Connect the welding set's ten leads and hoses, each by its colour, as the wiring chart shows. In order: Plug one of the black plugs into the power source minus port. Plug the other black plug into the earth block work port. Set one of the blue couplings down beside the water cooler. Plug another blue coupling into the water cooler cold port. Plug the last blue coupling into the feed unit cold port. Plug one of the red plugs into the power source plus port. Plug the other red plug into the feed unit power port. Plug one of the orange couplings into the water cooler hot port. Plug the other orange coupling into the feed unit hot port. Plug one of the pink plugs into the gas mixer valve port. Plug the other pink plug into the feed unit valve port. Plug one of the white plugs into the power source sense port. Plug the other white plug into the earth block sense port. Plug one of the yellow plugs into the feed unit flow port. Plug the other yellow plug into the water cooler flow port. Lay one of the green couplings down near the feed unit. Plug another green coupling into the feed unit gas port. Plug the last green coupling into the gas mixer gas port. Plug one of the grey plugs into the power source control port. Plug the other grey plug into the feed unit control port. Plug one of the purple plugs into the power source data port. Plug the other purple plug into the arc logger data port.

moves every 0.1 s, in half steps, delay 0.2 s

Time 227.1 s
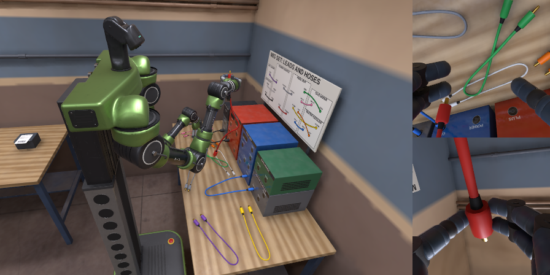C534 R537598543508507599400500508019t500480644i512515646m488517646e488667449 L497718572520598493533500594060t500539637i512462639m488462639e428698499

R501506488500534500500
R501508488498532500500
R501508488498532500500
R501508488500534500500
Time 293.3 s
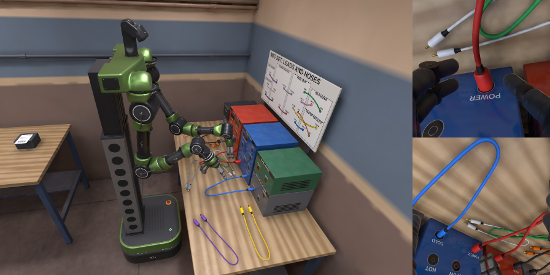C534 R519718484515595527413500549126t500425646i512574646m488574647e421709482 L553736550519597488522508597048t500533645i512468646m488468647e459695571

L472494506504538500500t500503500i500497500m500497500
L472494506504536500500i500498500
L474494505504536500500t500503500i500497500m500497500
L474496505502538500500
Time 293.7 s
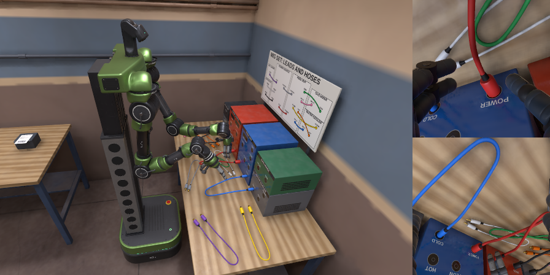C534 R519718484515595527413500549126t500425646i512574646m488574647e421709482 L549735551516598486542506591053t500536645i512465646m488466647e453698573

L474496505504538500500t500503500i500497500m500497500
L474496505504538500500i500498500
L474494505504538500500t500502500i500498500m500497500
L474494505502538498500
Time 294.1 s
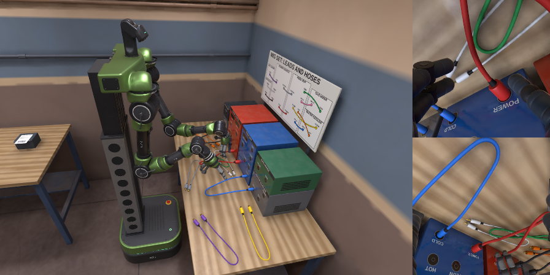C534 R519718484515595527413500549126t500425646i512574646m488574647e421709482 L545735551513598485560504580059t500538645i512463646m488463647e449701575

L474494505502538498500t500502500i500497500m500497500
L472496506504538498500
L472496506504536498500t500503500i500497500m500497500
L474496505504538498500
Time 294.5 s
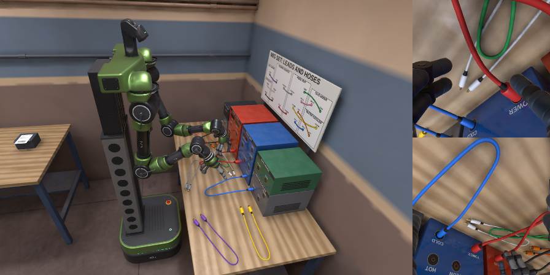C534 R519718484515595527413500549126t500425646i512574646m488574647e421709482 L541734552510598485575503566063t500540645i512461646m488461647e444703578

L474496505502536498500t500503500i500498500m500498500
L476494505502534498500
L478494503502530498500m500499500
L482496503502524500500
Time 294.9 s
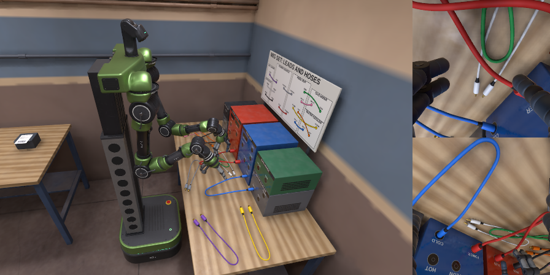C534 R519718484515595527413500549126t500425646i512574646m488574647e421709482 L537733553508599485587501549068t500543645i512459646m488458647e439705580

L486496503502518500500
hold
hold
hold
